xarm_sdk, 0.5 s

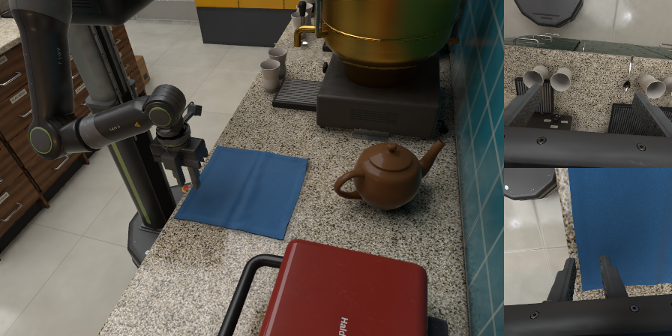R 349 -341 54, 0 0 -100, 100 0 0, 29. L 308 322 345, 0 0 -100, 0 100 0, 110. Camera 739 -851 654, -30 67 -68, 94 32 -10
right.set_servo_cartesian([348.9, -340.7, 54.4, 179.8, 0.1, 89.7])
right.set_gripper_position(222)
left.set_servo_cartesian([308.4, 321.5, 344.7, -179.8, 0.0, 180.0])
left.set_gripper_position(850)

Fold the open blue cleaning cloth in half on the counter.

right.set_servo_cartesian([341.4, -346.5, 53.2, 179.9, 0.2, 89.7])
left.set_servo_cartesian([309.4, 322.3, 344.3, -179.8, 0.1, 180.0])
